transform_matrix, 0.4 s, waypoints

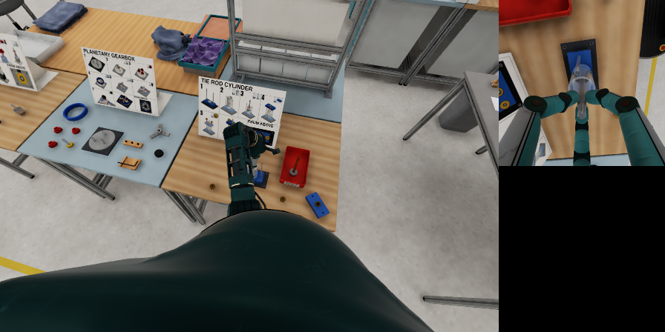R 547 98 962, 0 0 -100, -77 64 0, 11, tips 0 -14 152, 12 7 152, -12 7 153. Base. Camera 95 14 1720, 48 11 -87, 21 -98 0
matrix: -0.642 -0.766 0.004 0.547 -0.766 0.642 0.000 0.098 -0.003 -0.003 -1.000 0.962; gripper: 0.011; thumb: 0.000 -0.014 0.152; index: 0.012 0.007 0.152; middle: -0.012 0.007 0.153
base: 0.000 0.000 0.000

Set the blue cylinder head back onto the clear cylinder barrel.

gripper: 0.038; thumb: 0.000 -0.028 0.152; index: 0.023 0.013 0.152; middle: -0.024 0.014 0.153
